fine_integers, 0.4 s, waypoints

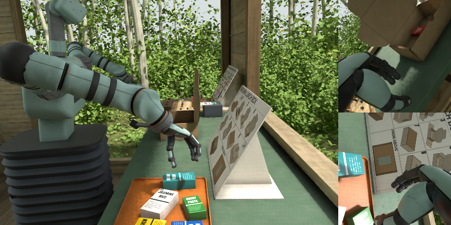R 454 -468 128, 12 -23 -97, 89 46 0, 55, tips 13 6 105, 17 73 106, 3 73 105. L 330 438 141, 16 -7 -98, -89 42 -17, 32, tips 13 -17 105, 17 -62 106, 4 -62 105. Base. Camera 363 -1159 434, 8 97 -24, 99 -10 -6
45403,-46843,12777,15107,24918,-1959,5496,1280,551,10457,1732,7293,10552,328,7321,10548,32999,43782,14124,-16316,25651,-2242,3194,1275,-1713,10462,1745,-6163,10562,368,-6171,10514,0,0,0

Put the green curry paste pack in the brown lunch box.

43848,-53328,11300,19710,21792,-2554,5550,1276,561,10458,1727,7227,10546,334,7257,10550,33102,43783,14059,-16321,25665,-2240,3193,1243,-1808,10438,1747,-6158,10564,367,-6186,10579,-3,-1,0
